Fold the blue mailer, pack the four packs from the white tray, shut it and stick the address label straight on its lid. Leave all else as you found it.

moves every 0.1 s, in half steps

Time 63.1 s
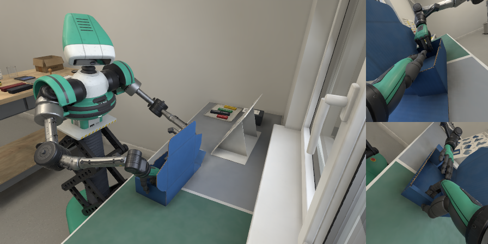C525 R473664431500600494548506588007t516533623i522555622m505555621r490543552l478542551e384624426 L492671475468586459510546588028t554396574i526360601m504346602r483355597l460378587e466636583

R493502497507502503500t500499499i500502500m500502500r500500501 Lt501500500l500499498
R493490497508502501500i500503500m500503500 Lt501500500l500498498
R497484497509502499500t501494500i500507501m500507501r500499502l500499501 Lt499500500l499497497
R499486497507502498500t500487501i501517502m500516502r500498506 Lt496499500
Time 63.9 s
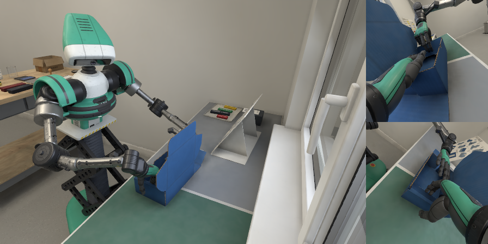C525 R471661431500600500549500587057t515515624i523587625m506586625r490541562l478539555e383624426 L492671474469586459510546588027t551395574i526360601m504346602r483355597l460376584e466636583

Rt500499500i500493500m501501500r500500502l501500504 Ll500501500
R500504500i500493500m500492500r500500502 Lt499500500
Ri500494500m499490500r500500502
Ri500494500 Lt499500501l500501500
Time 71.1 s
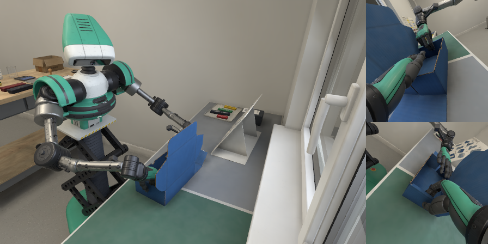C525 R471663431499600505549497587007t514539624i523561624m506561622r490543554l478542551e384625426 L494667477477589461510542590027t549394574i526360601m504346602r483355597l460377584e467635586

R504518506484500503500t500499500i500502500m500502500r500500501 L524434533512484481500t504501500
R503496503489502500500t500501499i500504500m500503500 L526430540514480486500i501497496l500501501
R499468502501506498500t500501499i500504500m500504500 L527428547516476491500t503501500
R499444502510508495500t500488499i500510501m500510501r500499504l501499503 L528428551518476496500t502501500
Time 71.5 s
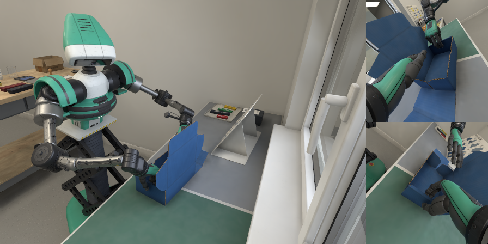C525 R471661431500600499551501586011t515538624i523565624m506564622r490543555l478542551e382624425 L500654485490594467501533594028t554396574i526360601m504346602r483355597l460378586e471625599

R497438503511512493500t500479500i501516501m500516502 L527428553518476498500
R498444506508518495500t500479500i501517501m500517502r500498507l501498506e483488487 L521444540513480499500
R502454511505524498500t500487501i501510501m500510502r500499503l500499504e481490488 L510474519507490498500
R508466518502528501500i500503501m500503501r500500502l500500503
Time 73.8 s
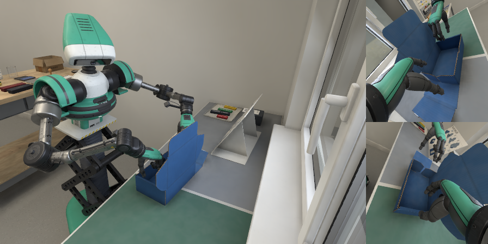C525 R474645437503600502573496568052t515513624i524580625m506581625r490540566l479539559e378622423 L505643493496597475489524596092t537495626i524391623m506387624r490458579l475459576e473618605

Lt483517497l504502485
Lt494508498r500500495l502500494
R505500510499510502500 L507506515503494503500t494496500i500509502m500506500l501500496
R514504526499526502500 L522516543506480507500t495487501i500515502m500511500
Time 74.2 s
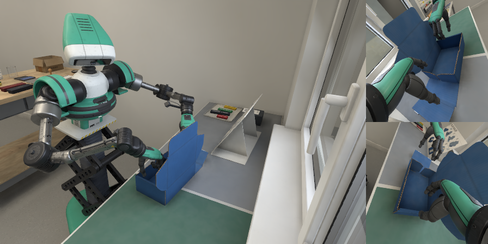C525 R474645438502600502577497564052t515513624i524580625m506581625r490540566l479539559e378622423 L506644496495597477485523596093t517506624i524400626m506397625r490460567l479461560e473618605

R522508538499536502500 L534524562508470507500t497486501i500514501m500512500r500500499
R525506541499538502500 L538528570510468508500t499490500i500510500m500512500
R527506542499538502500 L538526568510468508500t500491499i500509499m500512500
R525508541499538502500 L539528566510468508500t500490500i500509500m500512500
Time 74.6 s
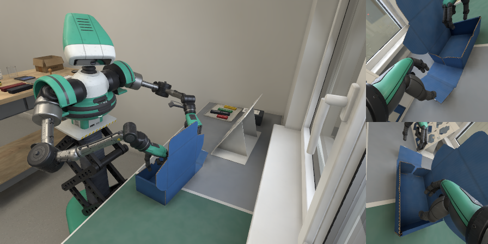C525 R479647446501600501590499543052t515513624i524580625m506581625r490540566l479539559e379624425 L513649509495598481464516592066t515493625i523414626m506412625r490460566l479461560e470616615

R523518536499534502500 L539528566510468508500t500489500i500510500m500512500
R519536529499528502500 L538528568512468509500t500489500i500512500m500512500
R512564519499518502500 L532534557510470508500t500491500i500512500m500512500
R505592508 L518550532505474504500t500491500i500512500m500512500
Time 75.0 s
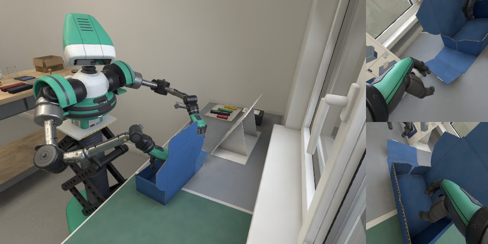C525 R483657453499600500597501523052t515513624i524580625m506581625r490540566l479539559e381628428 L522657523492599487441506580034t515479625i524430626m506429626r490460566l479461560e467614621

R500594500 L505564510502478501500t500491500i500506500m500505500
R499574497 L498570499502480501500t500496500i500504500m500504500e494516500
R498548499 L495554496502486501500t500500499m500501500
R499532502 L496528499t501496499i500504499m500504499r500500499
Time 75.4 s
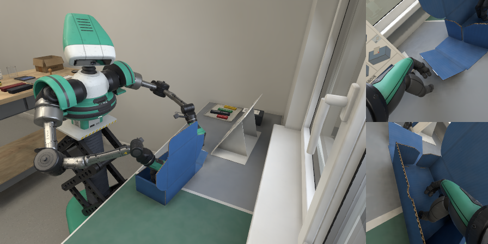C525 R483671452499600500597500523053t515513624i524580625m506580625r490540566l479539559e379633430 L521670523493599487431505572023t515473624i524436626m506435626r490460566l479461560e466617621

R500524500 Lt500497500i500500499m500501500r500499500
R498534499 Lt500497499i500501499m500502499
R496538499t501502500 Lt500500501i500498500m500499500
R496540499t501503500 L503502497500500500500t500501500
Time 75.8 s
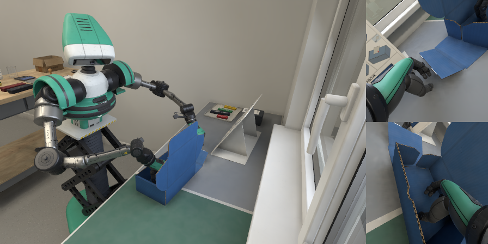C525 R484671453500600500597500523054t514511624i523579625m506580625r490540566l479539559e379634431 L521670524493599487431505572020t515470624i524436625m506436625r490459566l479461560e465617621

Rm501500501
Rt502505501i500502501 Lr500501500
Ri500503501
R494540498499500502500t502506501
Rt502506501
Rt502507501i500504500 L508502495
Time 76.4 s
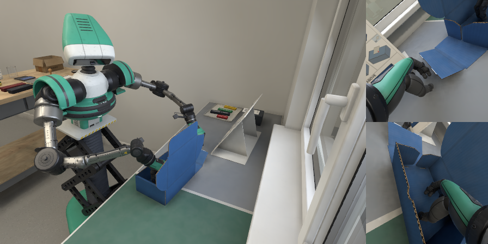C525 R484671452500600500597500523053t514511624i524579626m506580625r490540566l479539559e379634431 L521670524494599487431505572021t515471624i524436625m506435625r490460566l479461559e465617621

hold
R496540499
Rt503507500 L505502498
Rt503508500i500504500
hold
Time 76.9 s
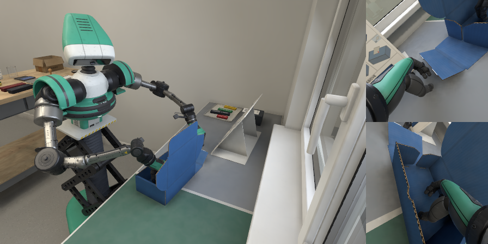C525 R484671452500600499597501523054t515512625i524581625m506581625r490540566l479539559e379634431 L521670523494599487431505572021t515471624i524436625m506435625r490460566l479461559e466617620

L500494489
Rt503509500 L490480475499502504500
L485470466496504505500
L486472469496506505500
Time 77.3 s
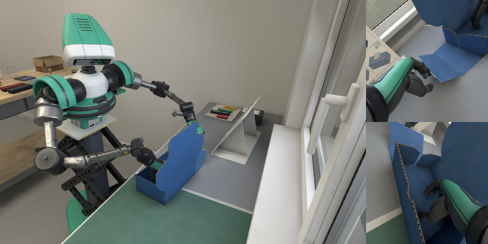C525 R484671452500600499597501523054t515512625i524581625m506581625r490540566l479539559e379634431 L519665519491598485432505573021t515471624i523436625m506435625r490460566l479461559e467617619

Rt501506500i500499500m500498500 L488480470496506505500
Rt501509499i500496500m500496499r500500498l500500498 L490484470496506505500
Rt501510499r500500497 L490500470497504503500i501500501
Ri500496500r500500497l501500497 L490524470497504501500
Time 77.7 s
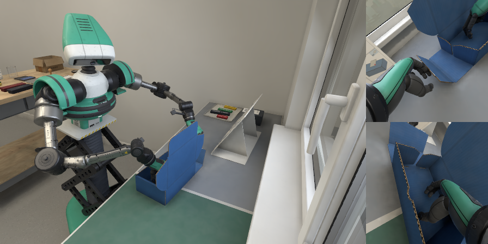C525 R484671453500600499597500523053t514511624i523581625m506577624r490540564l479539558e379634431 L516662514489598483435506575021t515471624i524436625m506435625r490460566l479461559e468618617

Rr500500497 L487542472496504499500
Rt501509500r500500497l501501498 L487548472496504499500
Rt501508500i500497500m500501501r500500497l500500498 L490538475
Rt501507500r500501498l500501498 L494522481
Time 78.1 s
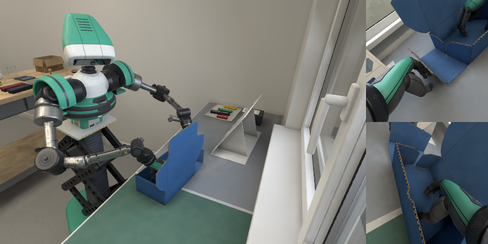C525 R484671453500600500597500523053t514511624i523581625m506577625r490540560l479540555e379634431 L512670508489597480437508577021t515471624i524436626m506435625r490460566l479461559e467622614

Rt501506500i500498500m500501500 L497502486497502497500
Rm500502500r500501501l500500501 L497488490489504489500
Rt501505500r500500502 L497474490484508485500
Rt501506501l500499502 L494462487486514482500
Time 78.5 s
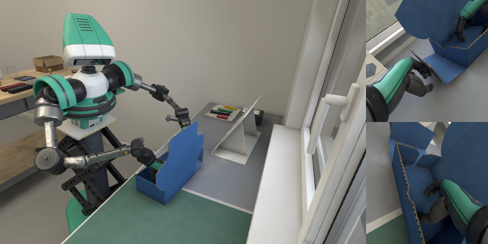C525 R484671453500600500597500523054t514510624i523580625m506578625r490541561l479540555e379634431 L511666507496596472441520578020t515471624i524437626m506435625r490460566l479461559e466623616

Rt501508500m500500501 L491456479488520481500i500498499
Rt501509500i500498500 L491458473491526484500
Ri500497500m500499500r499501499l500501499 L491460467494532487500i500498500
Rr499501498l500501498 L489462462496536488500e520484480
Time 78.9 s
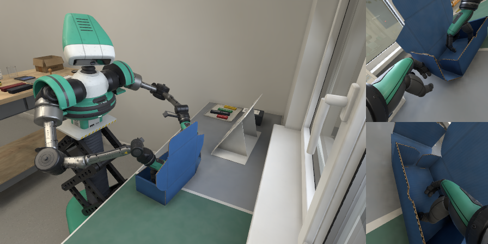C525 R484671453500600500597500523054t514510624i523580625m506578625r490541561l478540555e379634431 L509657501501594467461531587021t515471624i523436625m506435625r490460566l479461559e467620616

L488466459497536490500
Rr500500499 L487470456497536490500
L488472459499538491500
Rt501508500i500498500 L491470460500538494500i501498501
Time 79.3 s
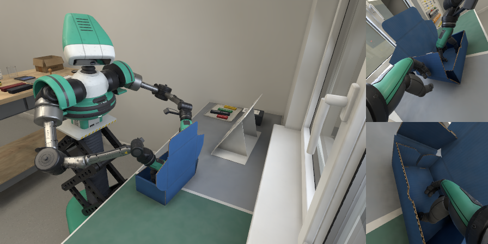C525 R484671453500600500597500523054t514510624i523580625m506578625r490541560l478540554e379634431 L505650493498594466489534593021t515471624i523436625m506435625r490460566l479461559e471619609

L493472461502536494500
L491478462504536495500
L491488462507534494500
L493498463509534493500
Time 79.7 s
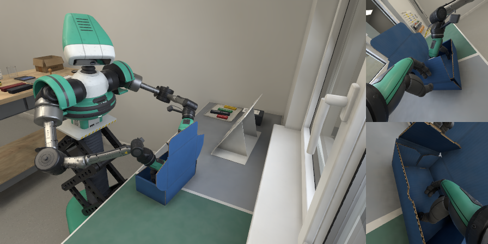C525 R484671453500600500597500523054t514510624i523580625m506578625r490541559l478540554e379634431 L502645486494595470515531594021t515471624i524436626m506435625r490460566l479461559e475619598

L494508466511534493500
L497518469512534496500
L502530477510534497500
L508542490502532501500
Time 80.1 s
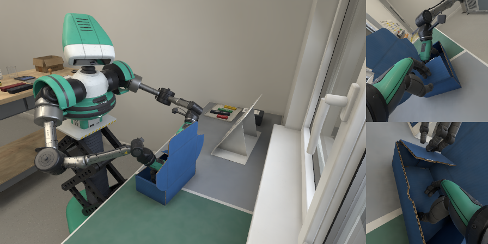C525 R484671453500600500597500523054t514510624i523581625m506578625r490541559l478540554e379634431 L501649481491597478540524588022t515471624i524434626m506435625r490460566l479461559e477618584

L511546498497528501500
L511546500503520499500
L507538498505510498500i500502500
L505524498505504498500m500501501
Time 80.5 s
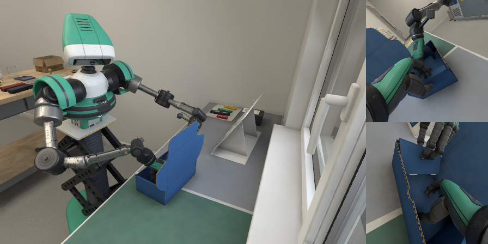C525 R484671453500600500597500523054t514510624i523581625m506578625r490541559l478540554e379634431 L501656481488597480551523582022t515472624i524435626m506435625r490460566l479461559e476619577

Lt500497500i499503499m500501500
Lt501493499i499505499m500503499r500500498l500499498
Li499504499r500500497l501500497
Lr500500497l501500497
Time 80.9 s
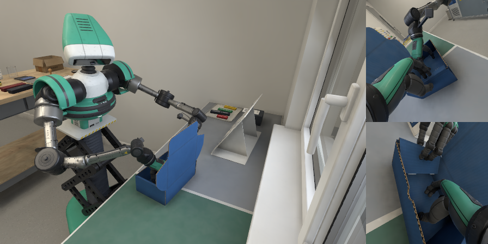C525 R484671453500600500597500523054t514510624i523581625m506578625r490541559l478540554e379634431 L501656481489597480552523582020t515470624i524436626m506435625r490460565l479461558e476619577

Lt500496499i500503499m500501499r500500497l501500497
Lt500497499m500502499r500500497
L507512503t500494499m500503499r500499498l500499499
L507518509i499504499l500499500
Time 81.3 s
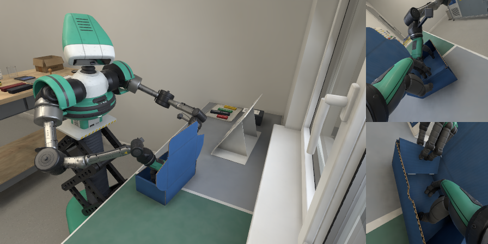C525 R484671453500600500597500523054t514511624i523581625m506578625r490541559l478540554e379634431 L502657481489597480552523582019t515469624i524435626m506434625r490460561l479460555e476619577

L507524511502496501500t500495499r500499501l500500501e501502515
L505530508t500498499
L506532507504498500500t501498499m500503499l500500501
Rr500500501 L507532505t501498499m500503499
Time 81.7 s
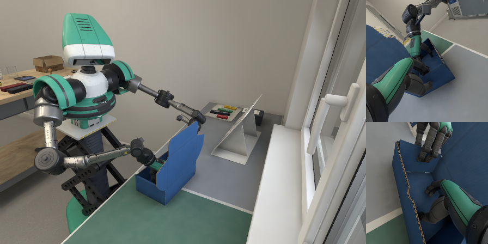C525 R484671453500600500597500523054t514511623i523581625m507578625r490541560l478540554e379634431 L501660482489597480551522583016t515465623i524434626m506434625r490459562l479460556e476619578

Rl501500501 Lt501497499i500506498
Lt500497499i499507498m500505499
Lt500496499i499508498r500500499
Rt501506501m500500501 Lt500495499i499509498m500506498l500500499
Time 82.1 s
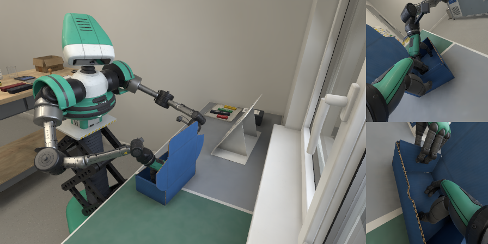C525 R484671453500600500597500523054t514511623i523581625m506578625r490541561l479540555e379634431 L501661482489597480551523583015t515464622i524434625m506434625r490459562l479460556e476620578

R505504498 L505504498500500500500m500507498
Lt501494498i499510498r500499499
Rt501504500 Lt501492497
Rm500501500 Lt500489496m499506498r500499499l501500499
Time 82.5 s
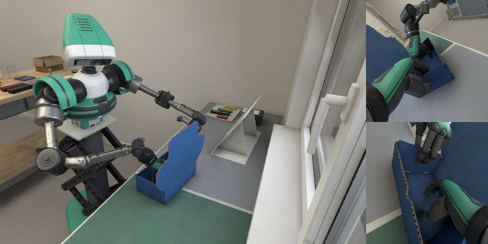C525 R484671453499600500597501523047t515516624i523579625m507577625r490541561l479540555e380634431 L501660481489597480552523582014t516465623i524436626m507436624r490458561l478460555e476620578

Lt501488496i498509497
Rt500501500m500501500 L503508503502498501500t501487496i498510497m499507498r500500499l500499499
Rt500499500m500501500r500500501l500499501 L504510506t501485495i498511497m500508498
Ri500501500r500499502l500499502 L505512508502496501500t502484494m500509497r499500499
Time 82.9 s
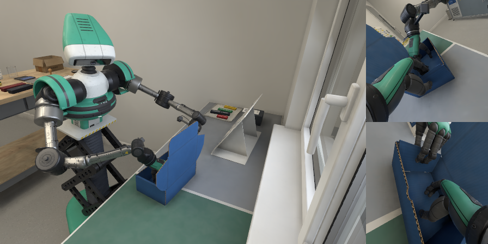C525 R484671452499600500597501523047t515516624i523579625m507578625r490541561l479540555e380633431 L501661482488597480552523582013t515464623i523436626m506436625r490458560l478459554e476620578

L505514510t502484494i499512496m500510496r499500499l500500499
Rt500498500m500501500r500500502 L505516510504498501500t502484494i499514496
Rl501500501
L503512508502498501500t502483493i498514495m499512495r500499499
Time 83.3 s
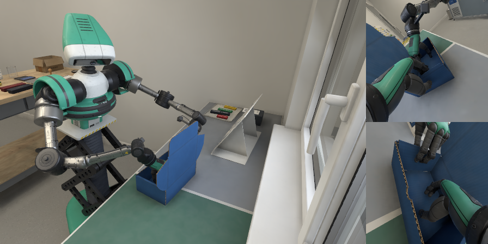C525 R484671452499600500597501523047t516517624i523579625m507579625r490541563l479539557e380634431 L502661482488597480551523583011t515462622i524436626m506436625r490458559l478459553e476620578

Rr500500501l500500501
L504510506499498502500t503482492i497516495m499513495r500499498l500499499
Rl500500501 L504508506
Rr500500501 L502512505t503480491i498517494m500514494
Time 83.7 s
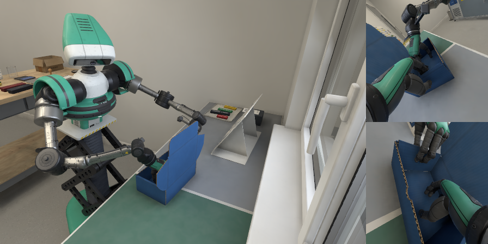C525 R484671452499600500597501523048t516516624i523579625m507579625r490541564l478539558e380634431 L502661482487597479551524583011t515461622i523436626m506436625r490457557l478458552e476620579

L502520505505498498500
L502528505508498497500t503479491m500515494r500500499l501500499
L500534504508498497500
L501540503510500495500
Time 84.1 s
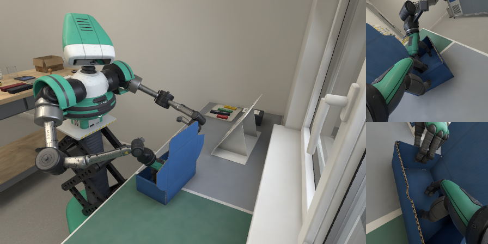C525 R484671453500600500597501523048t515517624i523579625m507579625r490541565l478539559e380633431 L502662482490598482551521584007t516460621i524438625m507438624r490457557l478458551e476620579

L499548502517500494500
Rt500496501i501501501m500501501r500499501l500500501 L499552502520498497500
L499552504521498506500
Rt500496500m500501500r500500501 L499552504
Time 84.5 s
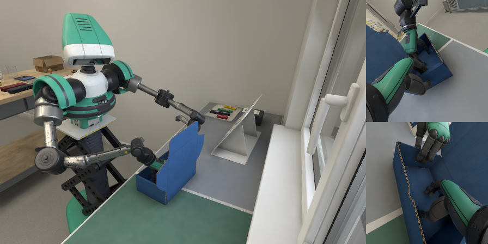C525 R484671453500600500597500523050t515515624i524580626m506580625r490540566l478539559e380634431 L502662482493599490552512585003t515460621i524442624m507441623r490457555l478458551e476618576

Rt500496500 L499552504512498509500
R506504496 L506504496500500500500t503480491m499508496r500500501
hold
R503504497
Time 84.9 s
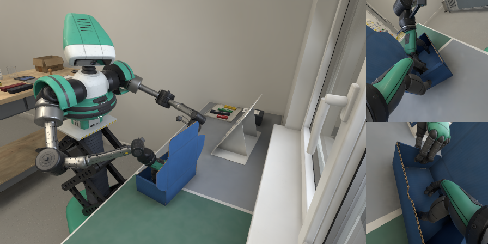C525 R485671452500600500597500523053t515511624i524579625m507580625r490540566l478539560e380634431 L502662482494599490553512584004t516460621i524442624m507441623r490457556l478458551e477618576

Ri499502500 L500506500t503477490i497514495m499512495
hold
Ri500503499m500501500
R501510498t501498500i500504499m500502500 L502510501499498504500
